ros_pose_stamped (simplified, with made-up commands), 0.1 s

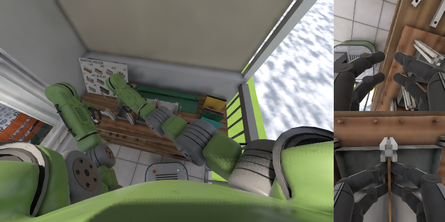R 510 232 169, 0 1 -100, 25 97 1, 1, tips 18 -8 146, 18 9 146, -18 8 146, -18 -9 146. L 407 403 229, 0 0 -100, 100 -2 0, 13, tips 19 14 147, 18 -14 147, -18 -15 147, -18 15 146. Base. Camera 100 -1 831, 50 -3 -86, -5 -100 0
right_pose: {position: {x: 0.5095, y: 0.2316, z: 0.1691}, orientation: {x: -0.128, y: -0.992, z: -0.004, w: 0.003}}
right_gripper: {position: 0.0009}
right_thumb: {thumb_x: 0.0184, thumb_y: -0.0082, thumb_z: 0.1457}
right_index: {index_x: 0.0184, index_y: 0.0087, index_z: 0.1459}
right_middle: {middle_x: -0.0184, middle_y: 0.0084, middle_z: 0.1460}
right_ring: {ring_x: -0.0184, ring_y: -0.0087, ring_z: 0.1458}
left_pose: {position: {x: 0.4068, y: 0.4034, z: 0.2286}, orientation: {x: 0.714, y: 0.700, z: -0.001, w: 0.001}}
left_gripper: {position: 0.0127}
left_thumb: {thumb_x: 0.0186, thumb_y: 0.0143, thumb_z: 0.1466}
left_index: {index_x: 0.0184, index_y: -0.0144, index_z: 0.1467}
left_middle: {middle_x: -0.0184, middle_y: -0.0146, middle_z: 0.1469}
left_ring: {ring_x: -0.0184, ring_y: 0.0145, ring_z: 0.1464}
base: {forward: 0.0000, left: 0.0000, turn_left: 0.000}

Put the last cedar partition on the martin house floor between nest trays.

right_pose: {position: {x: 0.5092, y: 0.2314, z: 0.1674}, orientation: {x: -0.128, y: -0.992, z: -0.003, w: 0.003}}
right_gripper: {position: 0.0034}
right_thumb: {thumb_x: 0.0184, thumb_y: -0.0101, thumb_z: 0.1456}
right_index: {index_x: 0.0184, index_y: 0.0101, index_z: 0.1459}
right_middle: {middle_x: -0.0184, middle_y: 0.0098, middle_z: 0.1460}
right_ring: {ring_x: -0.0184, ring_y: -0.0100, ring_z: 0.1458}
left_pose: {position: {x: 0.4073, y: 0.4035, z: 0.2285}, orientation: {x: 0.714, y: 0.700, z: -0.001, w: 0.000}}
left_gripper: {position: 0.0128}
left_index: {index_x: 0.0184, index_y: -0.0150, index_z: 0.1466}
left_middle: {middle_x: -0.0184, middle_y: -0.0146, middle_z: 0.1470}
left_ring: {ring_x: -0.0184, ring_y: 0.0143, ring_z: 0.1457}
base: {forward: -0.0001, left: -0.0001, turn_left: 0.000}
